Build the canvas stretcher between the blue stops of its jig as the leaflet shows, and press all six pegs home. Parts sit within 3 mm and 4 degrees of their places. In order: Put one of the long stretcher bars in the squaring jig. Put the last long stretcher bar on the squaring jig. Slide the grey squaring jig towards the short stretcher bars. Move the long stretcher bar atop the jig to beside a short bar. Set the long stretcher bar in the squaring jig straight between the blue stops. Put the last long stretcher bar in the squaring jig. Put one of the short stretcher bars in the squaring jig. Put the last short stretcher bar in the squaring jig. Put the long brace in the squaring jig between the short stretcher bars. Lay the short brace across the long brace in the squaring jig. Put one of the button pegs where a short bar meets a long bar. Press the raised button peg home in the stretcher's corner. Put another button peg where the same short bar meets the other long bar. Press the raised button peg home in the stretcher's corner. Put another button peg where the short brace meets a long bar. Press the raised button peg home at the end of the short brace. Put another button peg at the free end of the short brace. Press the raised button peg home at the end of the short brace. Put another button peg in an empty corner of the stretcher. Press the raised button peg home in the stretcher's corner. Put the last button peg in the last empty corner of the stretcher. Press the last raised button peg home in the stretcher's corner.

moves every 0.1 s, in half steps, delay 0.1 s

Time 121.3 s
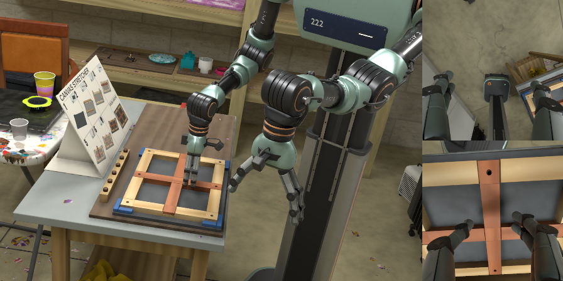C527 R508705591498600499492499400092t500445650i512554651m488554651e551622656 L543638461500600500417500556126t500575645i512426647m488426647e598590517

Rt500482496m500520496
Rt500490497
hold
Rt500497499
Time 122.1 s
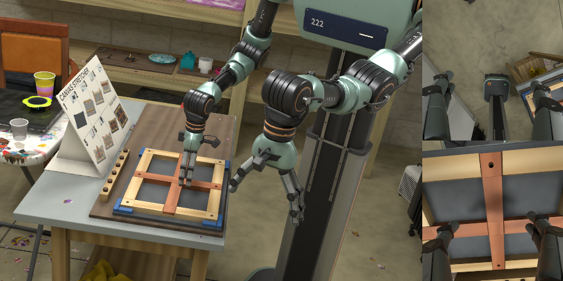C527 R503703595498600499486499401109t500436646i512563647m488563647e544619660 L543638461500600500417500556126t500575645i512426647m488426647e598590517

R397496569499528498500t500507499i500490499m500490499
R391496571499528498500t500506500i500489500m500489500
R389496572500528500500t500506500i500488500m500488500
R391496571500528500500t500507500i500487496m500487496
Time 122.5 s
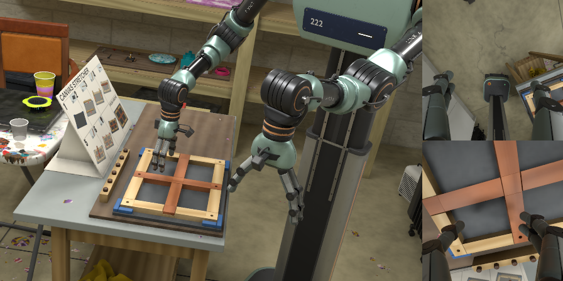C527 R480702610499600499467499406089t500444645i512550647m488550647e523609668 L543638461500600500417500556126t500575645i512426647m488426647e598590517

R392498573502530499500t500508500i500488492m500488492
R393498574502528499500t500508500i500487485m500487485
R402502566500524500500t500508498i500488488m500489488
R424510552500520500500t500509494i500489492m500489492
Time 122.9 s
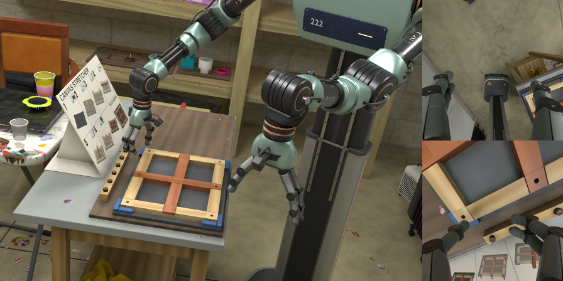C527 R458703625500600500449500414062t500453645i512532633m488532633e511602667 L543638461500600500417500556126t500575645i512426647m488426647e598590517

R455514533500514500500t500509490i500490497m500490497
R484514515t500512486i500489499m500489499
R500510504t500511490i500495500m500495500
R506508501t500509494i500495500m500495500
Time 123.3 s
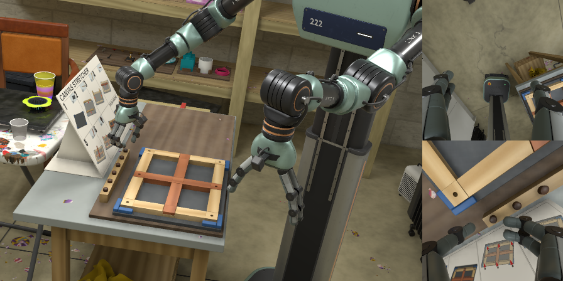C527 R452706629501600500444500417036t500468631i512521631m488521631e509603662 L543638461500600500417500556126t500575645i512426647m488426647e598590517

R503504501t500506498i500496500m500496500
Rt500505500
Rt500507500
Rt500507500
